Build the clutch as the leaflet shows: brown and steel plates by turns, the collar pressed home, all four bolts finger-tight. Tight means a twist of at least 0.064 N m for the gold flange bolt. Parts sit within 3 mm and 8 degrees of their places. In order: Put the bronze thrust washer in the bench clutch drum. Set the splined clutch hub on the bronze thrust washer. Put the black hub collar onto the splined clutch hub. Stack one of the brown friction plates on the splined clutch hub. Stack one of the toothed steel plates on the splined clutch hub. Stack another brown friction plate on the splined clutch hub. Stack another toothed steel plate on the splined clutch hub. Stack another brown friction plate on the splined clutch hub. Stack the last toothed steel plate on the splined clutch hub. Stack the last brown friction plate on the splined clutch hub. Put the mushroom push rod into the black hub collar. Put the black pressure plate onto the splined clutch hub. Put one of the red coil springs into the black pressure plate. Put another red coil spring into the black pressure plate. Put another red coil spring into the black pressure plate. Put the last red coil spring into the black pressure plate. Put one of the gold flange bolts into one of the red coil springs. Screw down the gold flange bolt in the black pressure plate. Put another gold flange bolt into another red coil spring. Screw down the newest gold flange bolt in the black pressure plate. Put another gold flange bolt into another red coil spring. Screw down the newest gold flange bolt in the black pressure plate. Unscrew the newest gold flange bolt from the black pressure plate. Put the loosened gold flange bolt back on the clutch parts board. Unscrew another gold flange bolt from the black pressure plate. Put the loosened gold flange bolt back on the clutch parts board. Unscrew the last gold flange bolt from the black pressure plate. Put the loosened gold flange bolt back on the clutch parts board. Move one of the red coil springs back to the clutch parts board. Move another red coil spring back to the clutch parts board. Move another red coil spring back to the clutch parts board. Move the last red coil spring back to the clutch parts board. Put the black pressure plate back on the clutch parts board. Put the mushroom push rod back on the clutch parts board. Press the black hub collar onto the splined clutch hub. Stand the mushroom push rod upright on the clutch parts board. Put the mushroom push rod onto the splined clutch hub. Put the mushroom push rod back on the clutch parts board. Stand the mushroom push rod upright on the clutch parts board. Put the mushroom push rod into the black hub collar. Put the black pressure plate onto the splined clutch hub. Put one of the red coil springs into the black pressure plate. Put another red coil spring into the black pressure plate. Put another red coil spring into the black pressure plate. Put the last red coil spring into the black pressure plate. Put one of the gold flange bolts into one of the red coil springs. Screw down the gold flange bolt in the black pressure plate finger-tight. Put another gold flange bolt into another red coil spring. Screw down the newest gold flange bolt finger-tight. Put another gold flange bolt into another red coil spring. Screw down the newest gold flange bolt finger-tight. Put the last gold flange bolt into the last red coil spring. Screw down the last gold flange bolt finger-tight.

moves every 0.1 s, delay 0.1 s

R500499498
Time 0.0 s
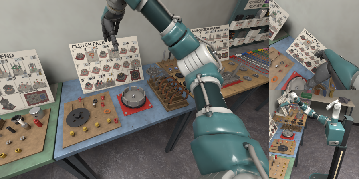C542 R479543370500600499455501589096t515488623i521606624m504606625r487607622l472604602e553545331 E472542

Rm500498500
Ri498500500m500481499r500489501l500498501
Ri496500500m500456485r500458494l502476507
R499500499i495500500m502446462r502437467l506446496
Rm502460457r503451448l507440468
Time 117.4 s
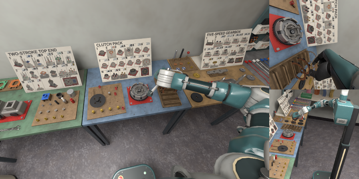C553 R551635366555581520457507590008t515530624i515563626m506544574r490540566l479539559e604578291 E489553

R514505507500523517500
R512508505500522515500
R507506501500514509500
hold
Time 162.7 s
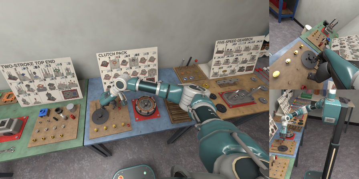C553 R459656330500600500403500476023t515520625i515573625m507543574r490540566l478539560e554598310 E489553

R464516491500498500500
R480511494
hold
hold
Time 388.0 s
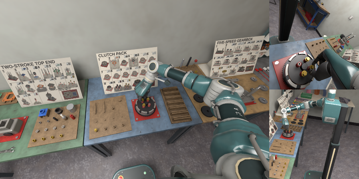C553 R516656347501600500412501453009t516530624i515562625m506545563r490542556l478541551e586586303 E489553

R499499498501555501500i500502500m500501504r500498503l501498502e538492474
R498499498501548501500m500498507r500499506l501498505
R498499499501541501500t499500500m500499504l500499504
R498500498501537501500m500498505r500500503l500500503e515499485
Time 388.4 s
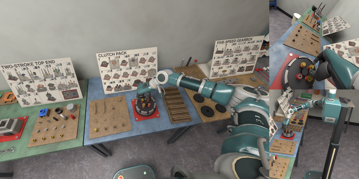C553 R516656348502600499403502523009t516530624i515564625m507544569r490540561l479539555e598583295 E489553

R498499498501536501500m500499504r500500502l500500502e510512482
R498499498501537501500r500500502e505525478
R498499498501538501500m500500502r500500502l500500502e498536476
R498500499501544500500m500501502r500500502e487549472
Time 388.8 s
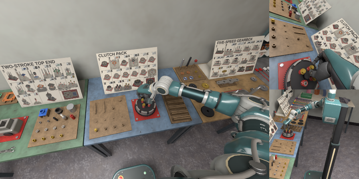C553 R516655347500600500429500570009t515530624i515564625m507542572r490540564l478539558e600592286 E489553

R500500500501553500500r500500502l500500502e476553475
R500501500501557500500
R500501499501555500500
R499500499501536499500
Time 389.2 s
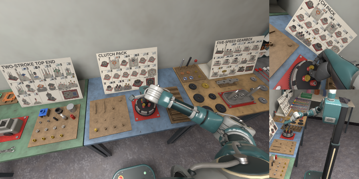C553 R516656348499600500499500600009t515530624i515564625m507543574r490540566l478539559e587612279 E489553

R499500498500514499500
R500500498500503499500
hold
hold
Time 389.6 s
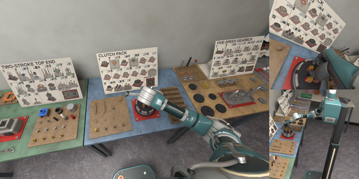C553 R516656348500600501512499599009t515530624i515564625m507543574r490540566l478539559e584615279 E489553

hold
hold
R499500499499499500500t500504500i500496500
R499500499499497500500
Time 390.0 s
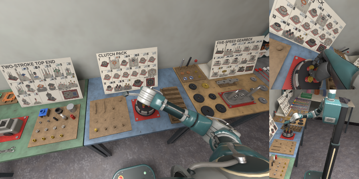C553 R516656347500600500512500599009t515530624i515564625m507543574r490540566l478539559e584615279 E489553

R499500499500495500500t500504500i500496500
R499500499500492500500t500504500i500496500
R500500499500483499500t500504500i500496500
R500499499500471499500t500499500i500496500
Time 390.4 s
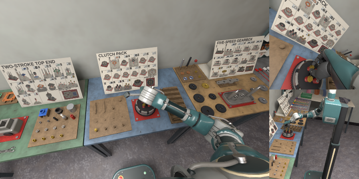C553 R516656348501600500496500600002t515534625i516559626m507543574r490540566l478539559e588612279 E489553

R499500499500459500500t500503499i500497499e531469505
R499500499499452500500t500507498i501493498m500500498r500500498l501500499
R500499498499452500500t501512496i502490496m500500497r500500497l501500497e523461514
R500499499500456501500i502489496m500500497
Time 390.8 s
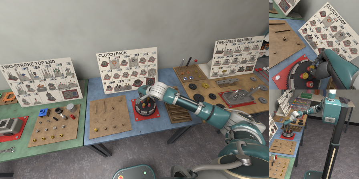C553 R516656347502600499436502577001t515535624i516558626m507544572r491540564l479539558e598598283 E489553

R499499499500459501500t501512497i502488496m500500497r500500497l501500497e507471518
R499499499499460501500m500500497r500500497e500472523
R500499499499460500500m500500497l500500498e494478523
R500500499500459500500m500500497r499500497l500500498
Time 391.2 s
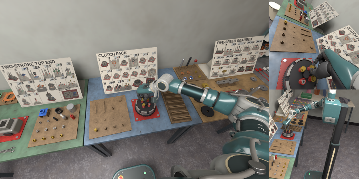C553 R516656347501600500404501528000t515536624i516558626m507544569r491540561l479539555e599587292 E489553

R499500499500455500500
R499500499499450500500t500511496m500500497r500501497l500501498
R499500499499445500500
R499500499499442499500m500500497r500501498l500501498
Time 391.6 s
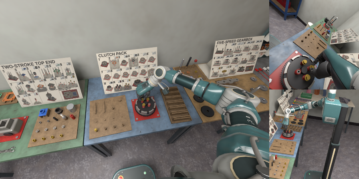C553 R516656348500600501406501467000t516536624i516558626m507544566r490541558l479540553e591588298 E489553

R499500499499442499500e451496531
R499499498499442499500e452489530
R499499498499441498500m500501499r499501499l500501499
R499499499500443498500
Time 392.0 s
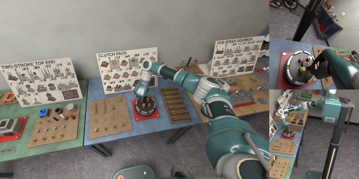C553 R516656347499600500474500404000t515536624i516558626m507544563r490541556l478541551e568586313 E489553

R499499499500461498500
R500499499500483499500
R500499499500496499500
hold
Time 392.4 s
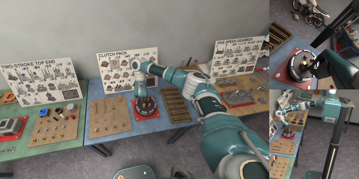C553 R517656347499600500509500400001t515536624i516558626m507545563r490542556l478541551e563585315 E489553

Rt501509497i502490496r500501500
R499499498500502499500t500504499i501496499
R499499498500506500500t500499500i500501500r500499500
R499499498500523500500t500499500r500499500e513500496
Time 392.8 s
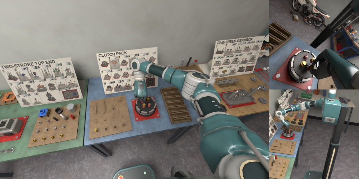C553 R516656347501600500506500400002t515535624i516559626m507545563r490542556l478541551e562585315 E489553

R499499498501543500500t500498500i499502500
R500498499501554500500t500498500i499502500
R500498499501556501500t500496500i499504500m500500501l500500501e543506478
R500499499501557501500t500496500m500501504r500499504l500500503
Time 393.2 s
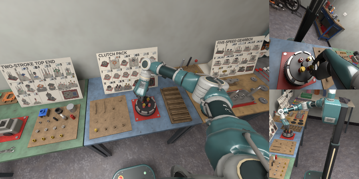C553 R516655347501600500446501416006t515532625i515561626m507545563r490541556l478541551e572587311 E489553

R499499499501557501500t500498500m500500505l500499503
R499499498501556501500m499499508r500499507l501498505e542497472
R499499499501554501500l501499503
R500500499501550501500m500500502r500500504l500500503
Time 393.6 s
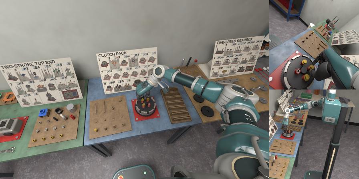C553 R516655347502600500401502483010t515530624i515564626m506544570r490540562l478540555e590587300 E489553

R499500499501544501500m500500502r500500502l500500502
R498499498501540501500r500500502e515502483
R498499498501539501500l501500501e509517479
R498499498501539501500m500500502l501500501e502531475
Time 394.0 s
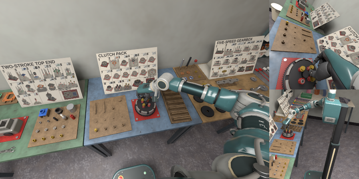C553 R516655347501600499415501552009t515530624i515564626m506544573r490540566l478540558e600588289 E489553

R498499498501541500500e492542473
R499499499501547499500l500499501e481551472
R500500500501554499500
R500501500501557500500
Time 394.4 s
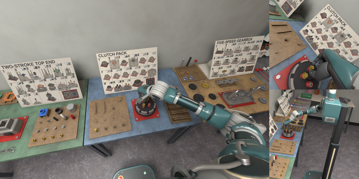C553 R516655347500600499467501594009t515530624i515564626m506544574r490540566l479539559e593607279 E489553

R500500500502554500500
R500500499501534499500
R499500498500513498500
hold
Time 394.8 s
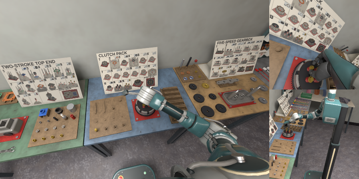C553 R516656348500600500518500598009t515530624i515564626m506544574r490540566l478539559e581618277 E489553

hold
R499500499500498500500t500503500i501496500
R499500499500497500500t500505500i501494500
R500500499500496500500t500505500i501494500
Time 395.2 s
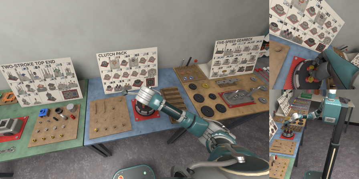C553 R516656348500600500516500599005t515532625i516561626m506544574r490540566l478539559e581617278 E489553

R500500498500492500500t500505500i501494500
R499500498500482500500t500500499i501494500
R499500499500471499500t500504498i500495498m500500499
R499500499499457499500t500508497i501491496m500500497r500501498l501501498
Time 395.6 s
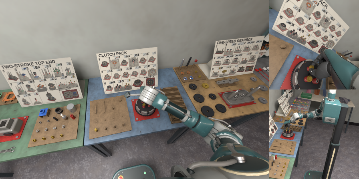C553 R516656348501600500490500600002t515534624i516558627m506544574r490540566l478539559e588613277 E489553

R499501498499448500500t501513497i502488495r500500497
R499500498500449501500t500511497m500500497r500500497l501500497e531453518
R499500498500453501500m500500497r500500497l500500498e522447528
R500500498499457500500m500500497r500500497l500500498e511450530
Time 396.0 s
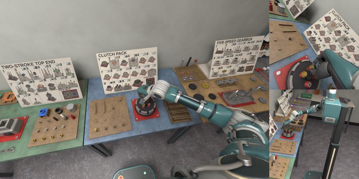C553 R515656347501600500426501567000t515535624i516558626m506544570r490540563l479539556e599594285 E489553

R501500499499461500500t501510497m500500497r500500497l500500498e502464525
R501500499499463500500
R500500499499462500500m500500497r500501497l501501498
R500500498499458500500
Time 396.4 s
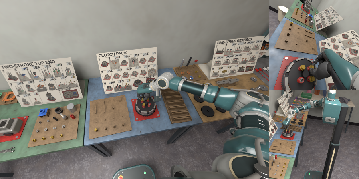C553 R516656348501600500401501517000t515536624i516558626m507544567r490540559l479540554e598585294 E489553

R500500498499454500500m500500497r500501498l500501498
R500500499499449500500
R499500499499444500500m500501497r500501498l500501498
R499500499499442499500e453497530
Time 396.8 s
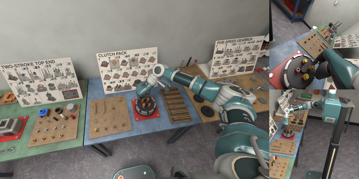C553 R516656347500600500416500445001t515536624i516558626m507545564r490541557l479541552e584588304 E489553

R500500499500442499500
R500500499500442499500r499501499
R500500499500442498500
R500499499500459498500
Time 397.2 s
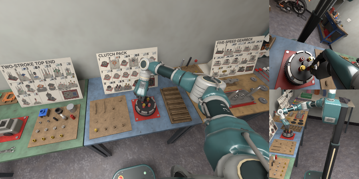C553 R516656347499600500476500403001t515535624i516557626m507545563r490542556l479542551e570587312 E489553

R500499499500482498500
hold
hold
hold
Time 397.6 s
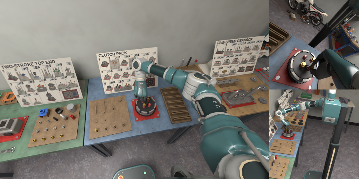C553 R516656347500600500503500400001t515535624i516557626m507545563r490542556l478542551e563585315 E489553

R499500499500503500500t502509497i502489496r500501500
R500500499501509500500t501504499i501495499e504498500
R500499499501527500500t500499500i500501500r500499500
R500499499501545500500t500499500r500499500
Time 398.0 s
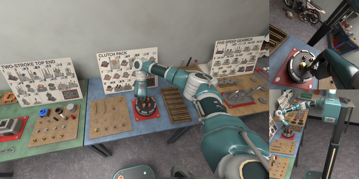C553 R517656347501600500484500401002t515535624i517558626m507545563r490543556l478542551e567586314 E489553

R500499498501555501500t500498500i499501500e541507481
R499499498501557501500t500498500i499502500
R498499499501557501500t500496500i499504500
R498499499501556501500i499505499m500499505r500500503l500499504e543499472
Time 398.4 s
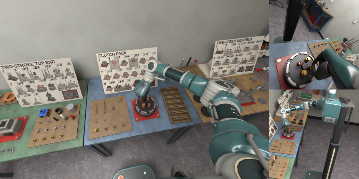C553 R516656347502600500423501436006t514532624i516561626m507545563r490542556l478542551e579587307 E489553

R499498499501553502500m500499504r500499503l500499503
R499499499501550502500i500502499m500499507r500499507l501498505
R499499499501546501500t501500500m500500504r500499505l500500503
R498499498501542501500i500499500m499501504r500500503l500500503
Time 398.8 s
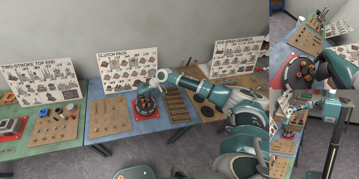C553 R516656348501600500400501507010t514530624i515565625m507544569r490541562l479540555e595586296 E489553

R497499498501540501500m500500502r500500502l500500502e513506482
R497499497501539501500m500500502r500500502e506523478
R498499498501540501500m500500502r500500502l500500501e498536474
R498499499501543501500m500500502r500500502l500500501e488547471
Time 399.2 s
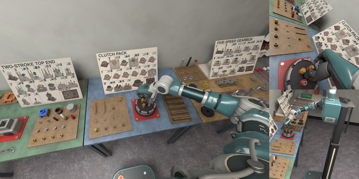C553 R516655347500600499426501567010t515530624i515564625m507544572r490540565l478540558e600594285 E489553

R499499500501549500500e477550474
R500500500501554500500m500500501
R500500500501557500500l501499501
R499500499501553499500
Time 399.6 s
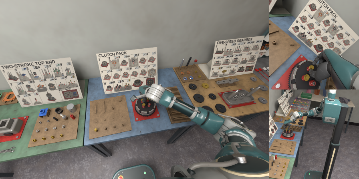C553 R516656348499600500494500600010t515530624i515564625m507544574r490540566l478540559e587613277 E489553

R499500498500534499500m500500501
R499500498500513499500
hold
hold
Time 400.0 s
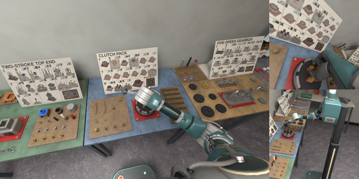C553 R517656348500600500524500597010t515530624i515564625m507544574r490540566l479539560e579619277 E489553

R499500499500498499500t500502500i500498500
R498500499500497499500t500505500i500496500
R499500499500496500500i500496500
R499500499500492500500t500504500i501496500
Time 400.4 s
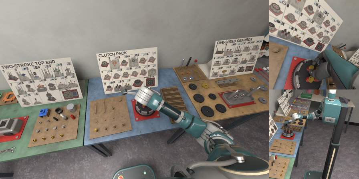C553 R516656348500600500520500598004t515533624i515561625m507544574r490540566l479539560e580619277 E489553

R500500498500482500500t500499500i501496500
R499500499500471500500i501496500
R499500499499460499500t500501500i500499500e535471505
R499500498499452499500t500506499i500496499m500500499r500500499
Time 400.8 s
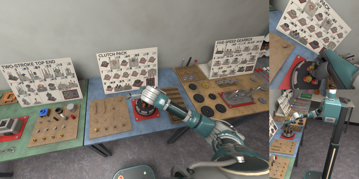C553 R516656348501600500480500598004t515532624i516559626m507544574r490540566l479539560e590611278 E489553

R499500498499449500500t501510497i501492497m500500497r500500497l500500498
R499499498499450501500t501512496i502488495e524457519
R499499498499454501500m500500497r500500497l501500497e516453527
R500499499500459501500i502488496m500500497r500500497e507459527
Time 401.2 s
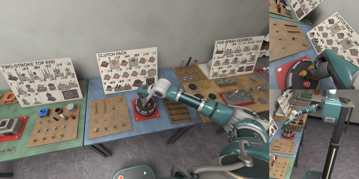C553 R516656347502600500425502566001t515535624i516558625m507544572r490540564l479539558e598599283 E489553

R501499499500461501500t501511497i502489497m500500497r500500497l501501497
R500499499499461500500m500500497r500500497
R500499499499459500500
R499500499499455500500m500500497r500501497l500500498
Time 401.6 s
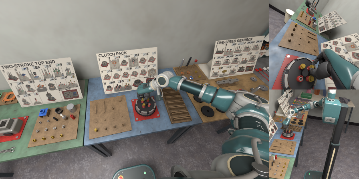C553 R516656348501600500400501506001t515536624i516558626m507544568r490540560l479540554e596588294 E489553

R499500499499451500500
R499500498499449500500t501510497m500500497r500501497l500500498
R500500498500448500500
R500499499500447499500m500501497r499501498l500501499e457495528
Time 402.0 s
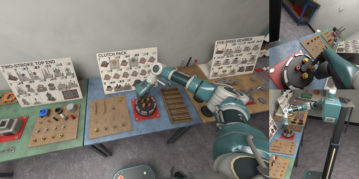C553 R516656347499600500423500437001t515535624i516558626m507544565r490541557l479540552e582590304 E489553

R500499499500448498500
R500499499500448498500
R500499499500449499500i501488496r500501499l500501499
R500499499500463499500e473492513
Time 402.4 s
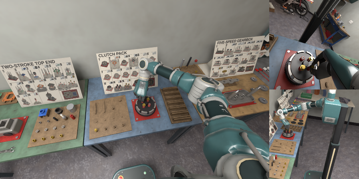C553 R516656347499600500489500401001t515535624i516558626m507545562r490542556l478541551e566587313 E489553

R499499499500484498500
hold
hold
R500499499500503500500t500507498i501492497
